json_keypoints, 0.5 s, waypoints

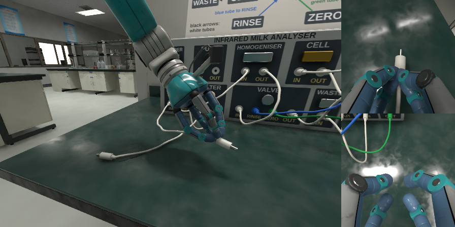R 449 -368 226, 57 0 -82, -57 -71 -40, 22, tips 0 -18 123, 18 0 123, 0 18 123, -18 0 123. L 418 29 73, -23 -66 -71, -83 -25 50, 0, tips 0 3 122, 6 0 124, 0 -8 122, -11 0 122. Base. Head 19 19. Camera 166 30 193, 89 31 -33, 32 -95 0
{"right": {"points": [380.0, -368.6, 324.6, 460.9, -353.4, 234.8, 436.8, -383.4, 217.8], "thumb": [0.0, -17.8, 123.1], "index": [18.0, 0.0, 122.8], "middle": [0.0, 17.8, 123.0], "ring": [-17.9, 0.0, 123.1]}, "left": {"points": [445.4, 108.4, 158.8, 409.5, 26.3, 78.4, 426.2, 31.2, 68.4], "thumb": [0.0, 3.3, 122.0], "index": [5.6, 0.0, 124.3], "middle": [0.0, -8.4, 121.8], "ring": [-11.4, 0.0, 121.9]}, "base": [0.0, 0.0, 0.000], "head": [0.331, 0.331]}

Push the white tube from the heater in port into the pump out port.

{"right": {"points": [380.0, -368.6, 324.5, 461.1, -353.2, 234.8, 436.6, -383.5, 217.7], "index": [18.1, 0.0, 122.8], "middle": [0.0, 17.7, 123.0], "ring": [-17.6, 0.0, 123.0]}, "left": {"points": [436.8, 117.1, 176.3, 422.1, 28.1, 96.6, 437.0, 36.8, 86.5], "thumb": [0.0, -17.7, 106.0], "index": [-27.3, 0.0, 94.3], "middle": [0.0, 19.6, 98.8], "ring": [16.5, 0.0, 99.9]}}
